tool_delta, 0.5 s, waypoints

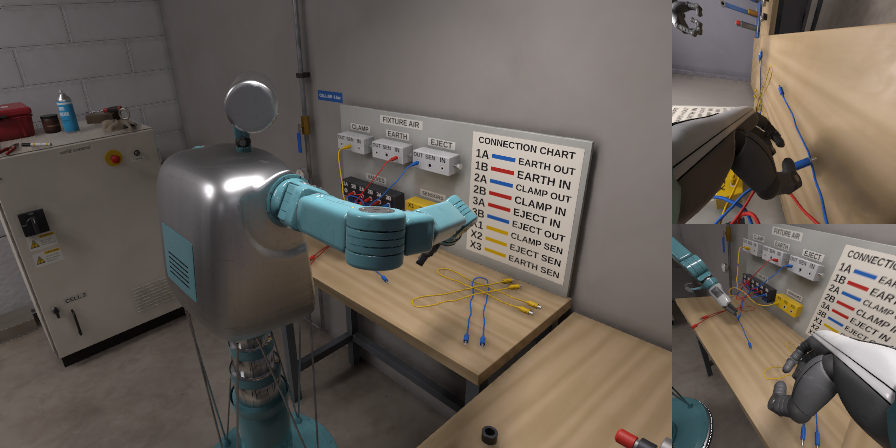R 175 560 1004, -39 90 18, 43 0 90, 8, tips 17 30 106, 18 63 108, 7 44 74. L 3 729 1462, 45 81 39, -64 -2 77, 11, tips 18 -28 106, 18 -66 108, 7 -44 74. Base. Camera 790, -2 41 91, 100 6 0

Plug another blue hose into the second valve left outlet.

R500500500t500500500i500500500m500500500 L495500550499503502500t500500500i500500499m499500500 B500500500
